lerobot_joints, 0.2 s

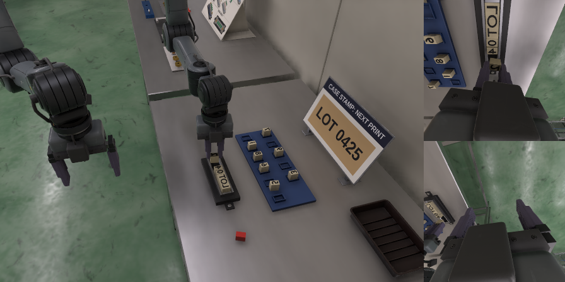R joints 20 -7 -27 91 8 -112 20, 489 -36 207, 0 0 -100, 0 -100 0, 94. L joints -11 0 2 107 8 -96 -19, 367 270 76, 0 -1 -100, -17 -99 1, 23. Torso joints 622. Base. Camera 1000 94 712, -72 19 -67, 26 97 0
{"right_j1.pos": 19.8, "right_j2.pos": -6.9, "right_j3.pos": -26.8, "right_j4.pos": 91.3, "right_j5.pos": 7.8, "right_j6.pos": -112.1, "right_j7.pos": 20.2, "right_grip.pos": 100, "left_j1.pos": -11.2, "left_j2.pos": 0.1, "left_j3.pos": 2.1, "left_j4.pos": 107.5, "left_j5.pos": 7.9, "left_j6.pos": -96.3, "left_j7.pos": -19.4, "left_grip.pos": 25, "t1.pos": 622.0, "forward.pos": 0.0, "left.pos": 0.0, "turn_left.pos": 0.0}

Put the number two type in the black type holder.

{"right_j1.pos": 19.8, "right_j2.pos": -6.9, "right_j3.pos": -26.8, "right_j4.pos": 91.3, "right_j5.pos": 7.8, "right_j6.pos": -112.2, "right_j7.pos": 20.2, "right_grip.pos": 100, "left_j1.pos": -10.8, "left_j2.pos": 0.3, "left_j3.pos": 1.9, "left_j4.pos": 106.1, "left_j5.pos": 10.7, "left_j6.pos": -95.3, "left_j7.pos": -14.9, "left_grip.pos": 19, "t1.pos": 622.0, "forward.pos": 0.0, "left.pos": 0.0, "turn_left.pos": 0.0}
